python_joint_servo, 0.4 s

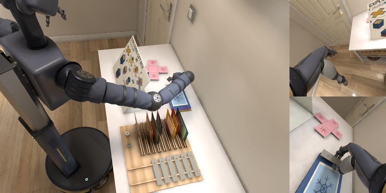R joints 57 40 -53 47 97 -59 -62, 668 -341 46, 5 2 -100, 63 77 5, 22, tips 15 28 124, 24 65 125, 6 65 125, -10 43 56, -22 42 51. L joints 61 124 -40 142 102 -59 30, 317 374 342, 0 0 -100, -100 0 0, 96, tips 15 12 123, 21 -106 124, 4 -106 125, -13 -107 122, -28 -104 102. Torso joints 719. Base. Camera -168 -729 1002, 50 38 -78, 66 -75 6
right.servo_j([0.992, 0.691, -0.932, 0.819, 1.686, -1.022, -1.082])
right.gripper.move(0.022)
right.move_thumb(0.015, 0.028, 0.124)
right.move_index(0.024, 0.065, 0.125)
right.move_middle(0.006, 0.065, 0.125)
right.move_ring(-0.010, 0.043, 0.056)
right.move_little(-0.022, 0.042, 0.051)
left.servo_j([1.057, 2.168, -0.703, 2.477, 1.774, -1.024, 0.523])
left.gripper.move(0.096)
left.move_thumb(0.015, 0.012, 0.123)
left.move_index(0.021, -0.106, 0.124)
left.move_middle(0.004, -0.106, 0.125)
left.move_ring(-0.013, -0.107, 0.122)
left.move_little(-0.028, -0.104, 0.102)
torso.move(0.719)
base.move(0.000, 0.000, 0.000)

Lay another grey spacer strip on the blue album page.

right.servo_j([0.977, 0.675, -0.924, 0.787, 1.688, -1.005, -1.107])
right.gripper.move(0.009)
right.move_thumb(0.016, 0.038, 0.122)
right.move_index(0.023, 0.061, 0.124)
right.move_middle(0.006, 0.062, 0.124)
right.move_ring(-0.011, 0.043, 0.056)
